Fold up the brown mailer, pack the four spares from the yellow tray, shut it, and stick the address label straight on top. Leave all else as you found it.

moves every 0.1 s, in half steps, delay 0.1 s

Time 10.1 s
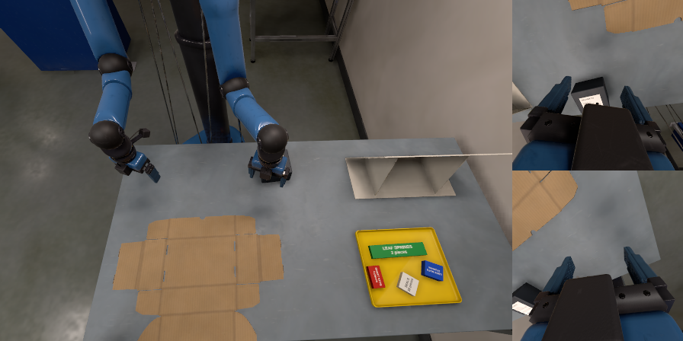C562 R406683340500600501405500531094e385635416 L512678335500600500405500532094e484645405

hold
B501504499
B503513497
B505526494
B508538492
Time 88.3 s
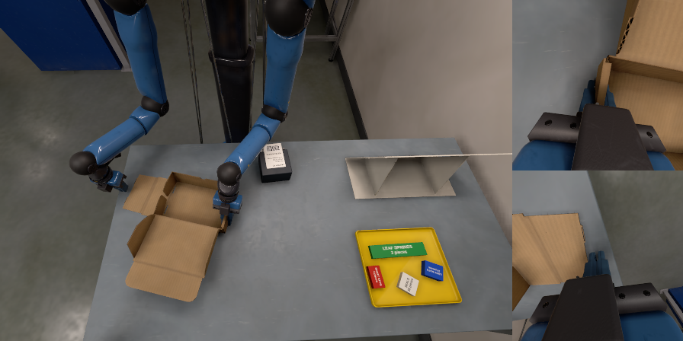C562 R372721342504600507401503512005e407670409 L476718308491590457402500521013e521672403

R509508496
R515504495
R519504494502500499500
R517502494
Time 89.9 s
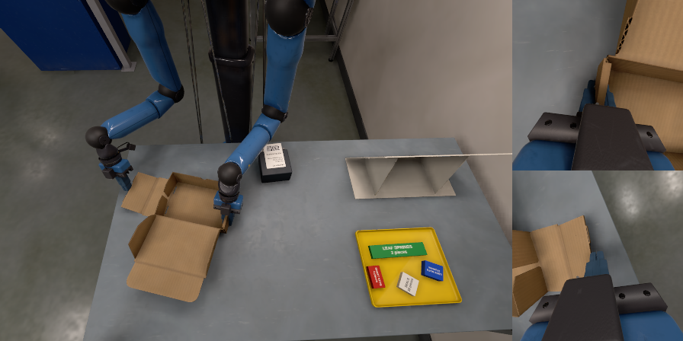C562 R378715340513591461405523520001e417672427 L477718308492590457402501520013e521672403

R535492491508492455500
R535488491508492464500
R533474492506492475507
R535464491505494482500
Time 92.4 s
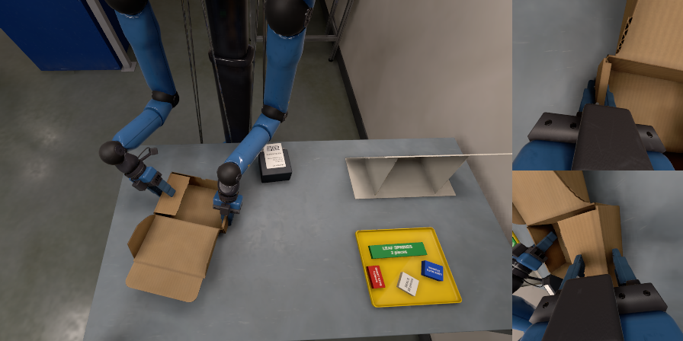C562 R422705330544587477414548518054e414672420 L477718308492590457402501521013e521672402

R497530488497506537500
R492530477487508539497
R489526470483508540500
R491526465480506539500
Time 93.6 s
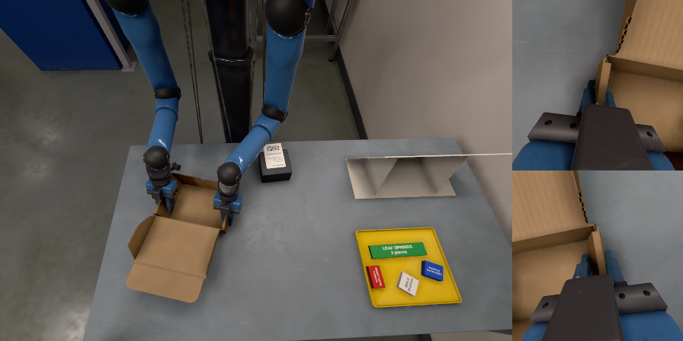C562 R418716320492590457402501520029e415672425 L477718308492590457402501520013e521672402

R485508500502502504490
R484506503502502505490
R486506502502502505490
R487504501502502505490
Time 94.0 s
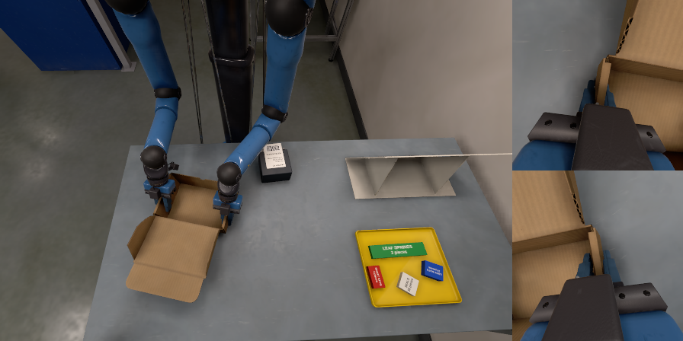C562 R416716321493590456402502520022e415672425 L476718308492590458402500520013e521672402

R491504500502502505490
R493506499502502505491
R496506500502500504492
R496506500502500504492
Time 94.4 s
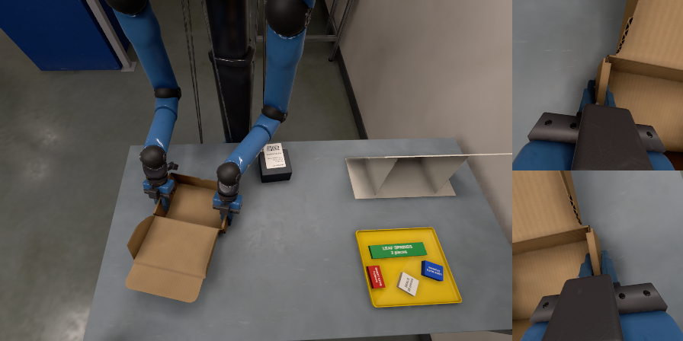C562 R416716321493590457402502520016e415672425 L476718308492590458402500520013e521672402

R496506500
hold
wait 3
R494500501
R494496501
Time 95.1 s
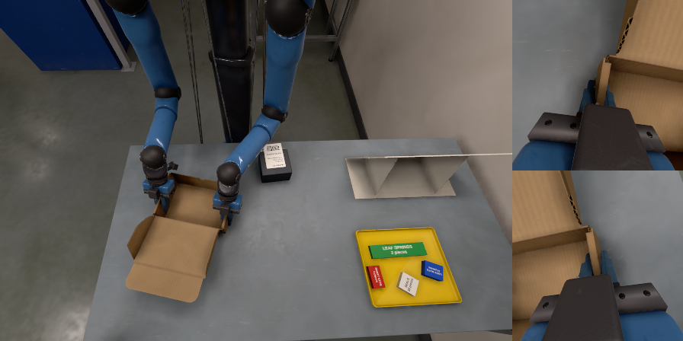C562 R415716321492590457402501520016e415672426 L476718308492590458402500520013e521672402

hold
hold
R495498498
hold
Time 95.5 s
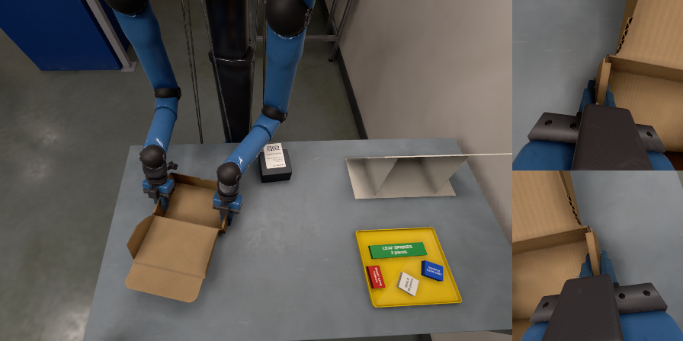C562 R415715321492590457402501520014e415672426 L476718308491590458402500520013e521672402

hold
hold
R497512499503502501506
R497524499
R498528501
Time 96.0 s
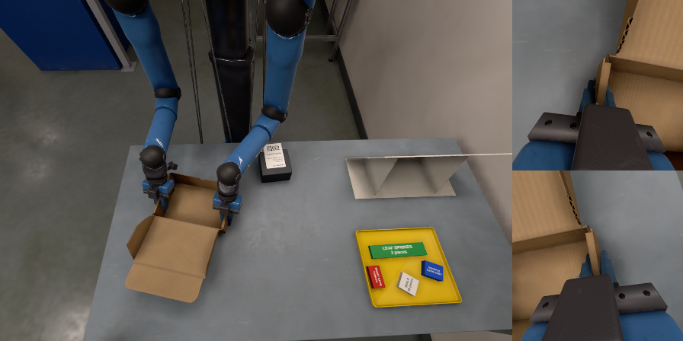C562 R415716321492590457402501520014e415672425 L476718308492590457402500520013e520672402

R498536501
R498538501503502501506
R499532498502502499500
R499526498
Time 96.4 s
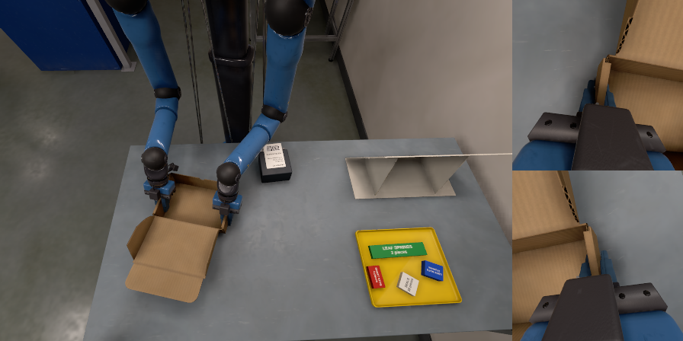C562 R415718321491590457402500520015e415672425 L476718308492590458402500520013e520672402

hold
hold
R499510498500500500514 L500504500498502501514
R499498498500500500512 L502500499498502501513
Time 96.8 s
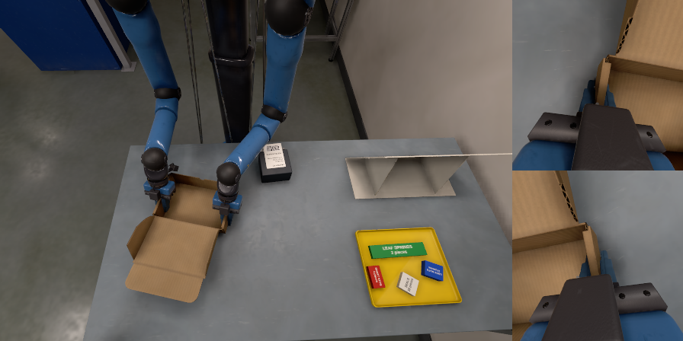C562 R415719321491590458402500520021e415672425 L476718308492590458402500520013e520672402

R498494496 L502498499
R499494498 L501496502
R501480502 L501482502
R503464501 L500464500498500501504
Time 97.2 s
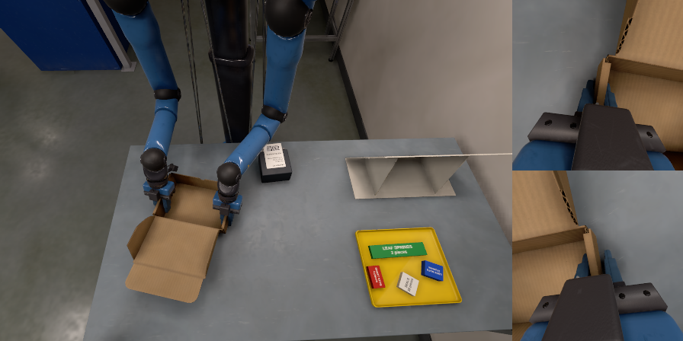C562 R415718321491590458402500520026e415672425 L476718308491590457402500520026e521672403

R502446499 L499446498
R499432498500500500504 L498434501500500500504
R499426498 L498428501
R493430499500500500508 L506430499500500500508
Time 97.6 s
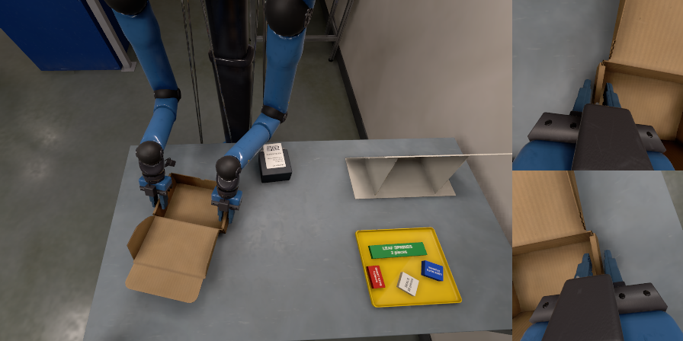C562 R415706321491590458402500520026e415672423 L476707309491590457402500520026e520672402

R462452498 L536456497500498500500
R430476496502500499504 L568488496500494500506
R415484497504500498500 L593504493497492499500
R417484496503498501500 L610504490497490499505
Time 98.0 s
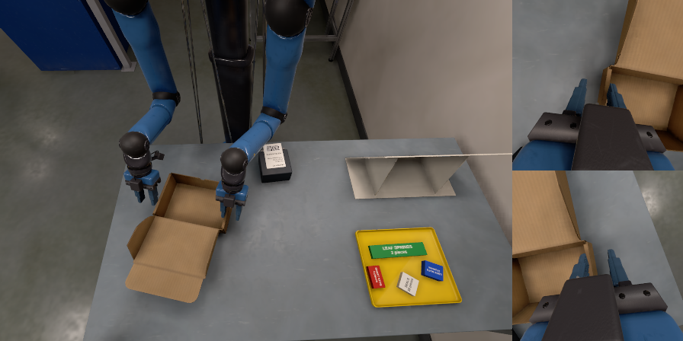C562 R407696320492590458402500520038e415672419 L484697308492590456402500518040e520672402

R435488496503498501500 L617502491497488499500
R454494496 L621502492497488499506
R477496497 L623504491497488499500
R494498501501500502505 L623504491497488499506
